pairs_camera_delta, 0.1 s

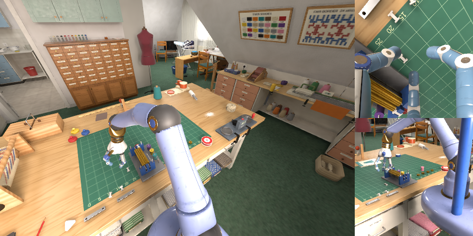R -326 242 708, -19 89 41, -79 -39 48, 44, tips 0 -30 147, 26 15 146, -26 15 146. Camera 749, 0 -80 -60

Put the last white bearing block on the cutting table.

position x=+14 y=-28 z=+30 rotation rx=-3.6 ry=+0.9 rz=+2.0 grip=+1 thumb thumb_x=+0 thumb_y=+0 thumb_z=+0 index index_x=+0 index_y=+0 index_z=+0 middle middle_x=+0 middle_y=+0 middle_z=+0
